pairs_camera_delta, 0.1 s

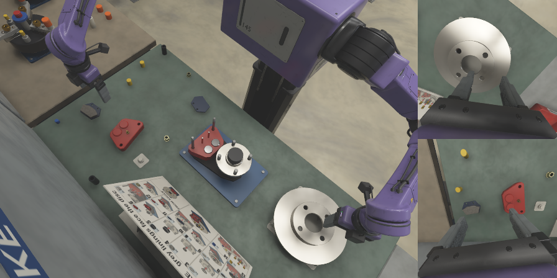R -383 -163 858, -4 43 90, 83 52 -21, 93. L 376 258 738, -4 44 90, 90 40 -15, 58. Base. Camera 888, 5 -44 -90

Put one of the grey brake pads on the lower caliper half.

R: position x=-5 y=+0 z=+6 rotation rx=-0.1 ry=-0.1 rz=+0.0 | L: position x=+1 y=-1 z=+0 rotation rx=-0.1 ry=+0.0 rz=+0.0 | base forward=+0 left=+0 turn_left=+0.0
